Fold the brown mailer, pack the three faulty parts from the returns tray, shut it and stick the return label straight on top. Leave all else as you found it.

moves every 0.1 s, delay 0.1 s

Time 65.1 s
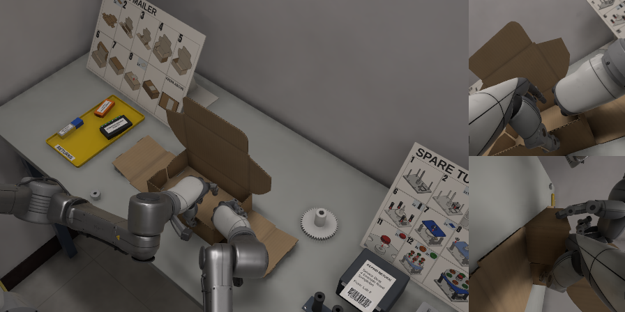C550 R500788445540553574418485555000t517541633i526554636m507556635r489546560e483775311 L478778442520596521450529419052t511495634i516402635m507453580r489456572e378768440

R497507498506501495500t504532485i495482492m498486491 L490498499498500500500t501496500
Rt504532485 L482495502499503501500
Rt504531485 L474487507500511500500t500501500
Rt504532485 L470481510501517500500t499504500
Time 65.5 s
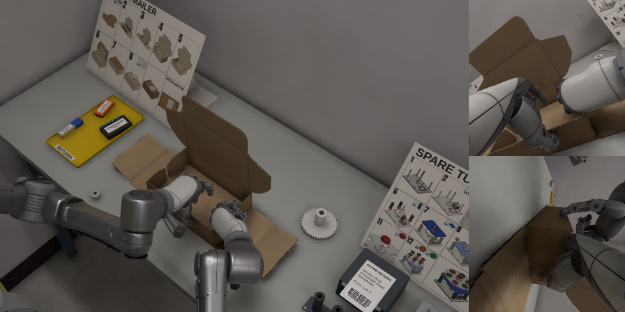C550 R500787445542551575419484556000t517541633i523553635m506555635r489546560e482776311 L471775443522596518444528422048t512492634i516402635m507453580r489456572e370769444

R497508500t504532484 L469481511501518500500t499505500e461490532
R497508500505501495500t504532484 L473483513501518500500
Rt504532484 L477485515501519501500
R498508499505501496500t504532484 L480487517502519501500
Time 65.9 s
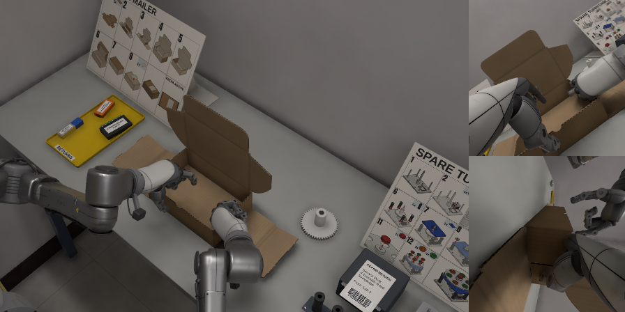C550 R500787445543551575419485557000t517541633i523553635m506555635r489546560e481776311 L461769448526595514427529439053t511496634i516402635m507453580r489456572e353764457

R498508499505502496500t504532484 L484489518502518500500
Rt504532484 L485490518501518500500
Rt504532484 L485491519501519500500
Rt504532484 L485492520501519500500
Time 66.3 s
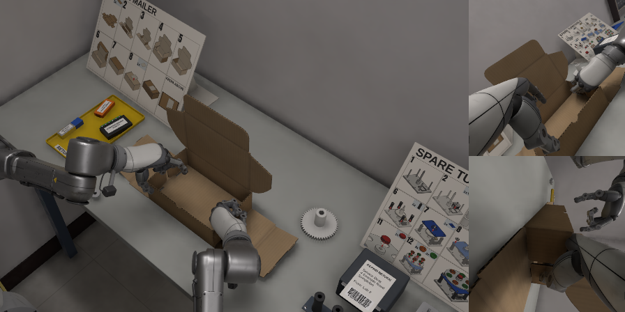C550 R500788445544551574420484558000t517541633i523553635m506555635r489546560e480777311 L454764455529595510412530463053t511497634i516402635m507453580r489456572e337754468

Rt504532484 L485491520501519500500
Rt504532484 L485491521501518500500
Rt504532484 L485491522501518499500
Rt504532484 L486493523501519499500
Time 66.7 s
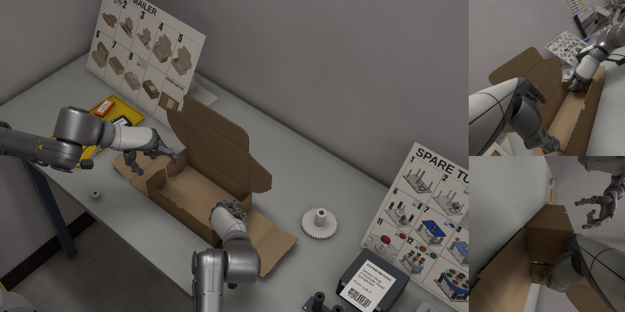C550 R500787445544551574420484558000t517541633i523553635m506555635r489546560e480777311 L448760464530595504405531489053t511497634i516402635m507453580r489456572e322738476

Rt504532484 L486495525501519498500
Rt504532484 L485498526501518498500
Rt504532484 L485499528501518497500
Rt504532484 L485499530502517497500
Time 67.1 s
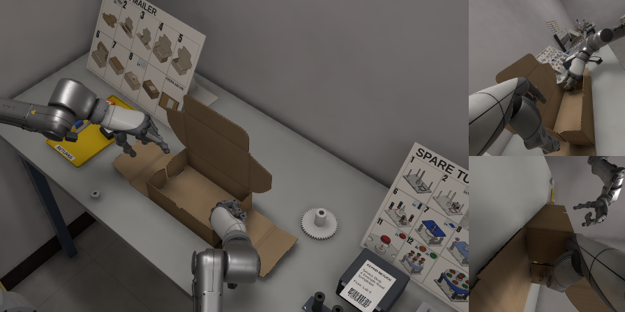C550 R500787445544550574420484558000t517541633i523553635m506555635r489546560e480777311 L441759476534594497408534521053t511497634i516402635m507453580r489456572e313717482

Rt504532484 L485499531502517496500e497481503
Rt504532484 L488499523501514497500
Rt504532484 L495499509500508498500
Rt504532484
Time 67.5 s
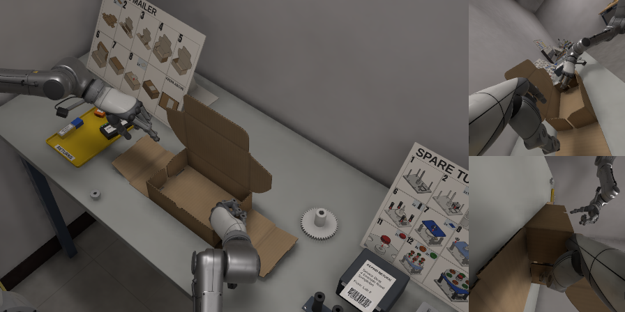C550 R500788445544551574420485558000t517541633i523553635m506555635r489546560e480777311 L436759485537592493415537538053t511497634i516402635m507453580r489456572e312713483

Rt504532484
Rt504532484
Rt504532484
Rt504532484
Rt504532484
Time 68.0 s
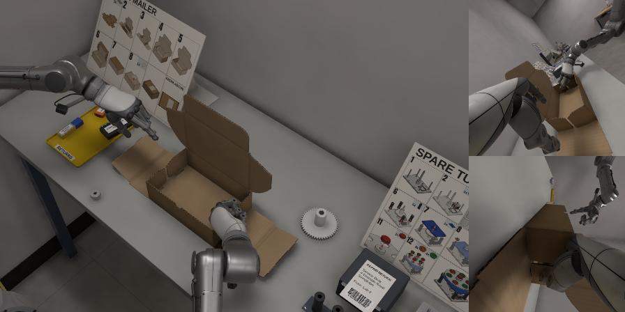C550 R500787445544551574420485558000t517541633i523553635m506555635r489546560e480777311 L436759485537592492416537538053t511497634i516402635m507453580r489456572e312713483

Rt504532484 L501500499
Rt504532484
Rt504532484
Rt504532484
Rt504532484
Rt504532484 Lt500501500i501498500m500500503
Rt504532484 Lt499505500i504493500m499498520
Rt504532484 Lt498510500i506489500m498477543
Rt504532484 Lt498511499i507489499m500451549
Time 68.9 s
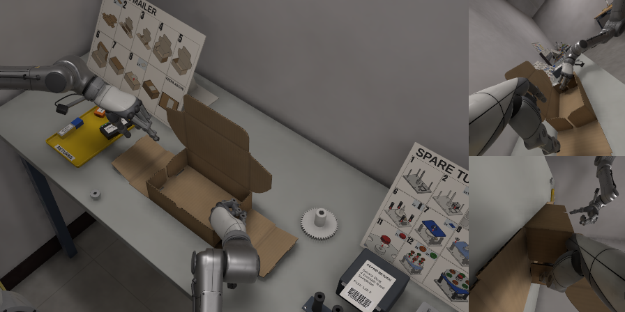C550 R500787445544551574420485558000t517541633i523553635m506555635r489546560e480777311 L436759485537592492416537538071t510505634i521392636m505442615r489456572e312713483

Rt504532484 Lt499508499i506493499m501447532
Rt504532484
Rt504532484 Lm501477501
Rt504532484
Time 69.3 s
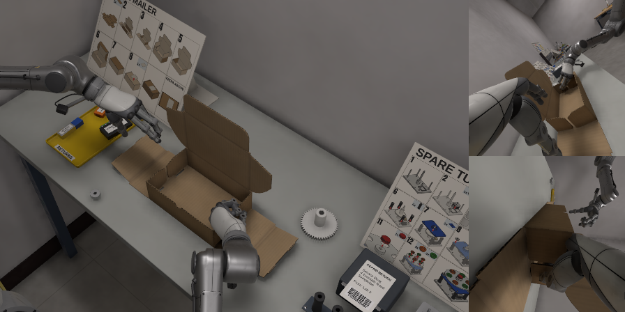C550 R500787445544551574420485558000t517541633i523553635m506555635r489546560e480777311 L436759485537592492416537538104t509510633i526387635m507392636r489456572e312713483

Rt504532484
Rt504532484 L499501501500501500500t500497501i500504501m500501500
R499508499t504532484 L495510509500506498500t501493501i500508501m500506500
R499509499t504532484 L490521517500511495500t502490501i500510501m500510500
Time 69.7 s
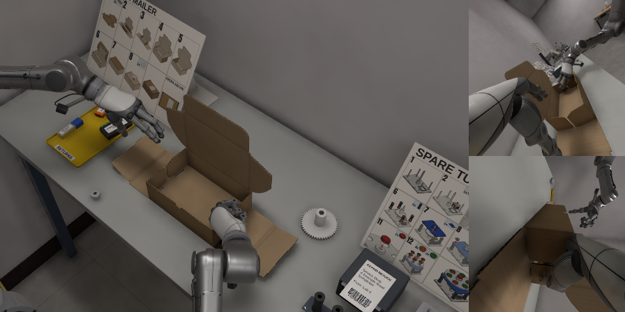C550 R500787445544550574420485558000t517541633i523553635m506555635r489546560e480777311 L435762488539592490419539544096t509505634i526394636m507392636r489456572e313715482

R499510500t504532484 L486528520499513493500t502490500i500510500m500511500
R500510500t504532484 L484531520497511493500t501491500i500510500m500511500
Rt504532484 L486534517495507494500t500498500i500499500m500500499
Rt504532484 L487537513495503496500t500492500i500504500m500504499r500500498e510527492
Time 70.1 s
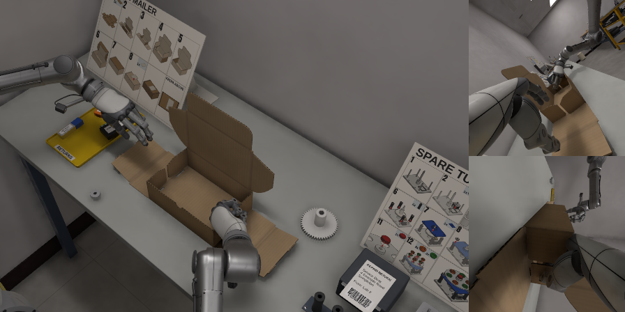C550 R500788446544551574420484558000t517541633i523553635m506555635r489546560e480777312 L429774495546587481430549552077t511496634i526403636m507402635r489456572e316730478

R499509498505500495500t504532484 L491537508496501498500t500501500i500500499m500501500r500501500e510521493
Rt504532484e491506496 L495532503498500499500t500498499i500503499m500505500e510517494
Rt504532484 L502519497m500501500
Rt504532484 L508506492t501484499i500508500m500508499r500499498
